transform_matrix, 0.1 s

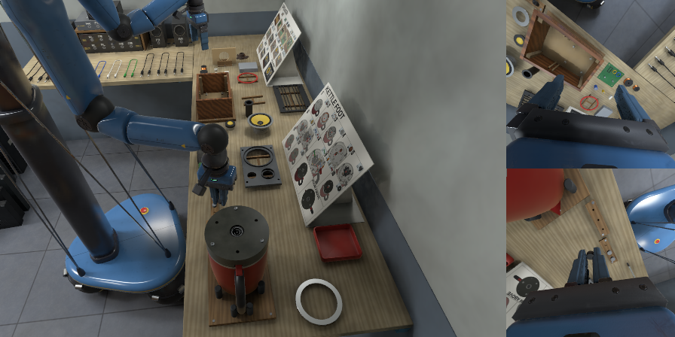R 364 -437 133, 0 0 -100, -82 57 0, 14. L 521 309 270, 0 0 -100, -16 99 0, 94. Base. Camera 234 -1017 841, 26 66 -70, 93 -37 0
right matrix: -0.569 -0.822 0.004 0.364 -0.822 0.569 -0.001 -0.437 -0.002 -0.004 -1.000 0.133; gripper: 0.014
left matrix: -0.987 -0.159 -0.001 0.521 -0.159 0.987 -0.001 0.309 0.001 -0.001 -1.000 0.270; gripper: 0.094
base: 0.000 0.000 0.000

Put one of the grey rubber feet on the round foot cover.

right matrix: -0.597 -0.802 0.004 0.367 -0.802 0.597 -0.001 -0.464 -0.002 -0.004 -1.000 0.176; gripper: 0.000
left matrix: -0.987 -0.159 -0.001 0.521 -0.159 0.987 -0.001 0.309 0.001 0.000 -1.000 0.270
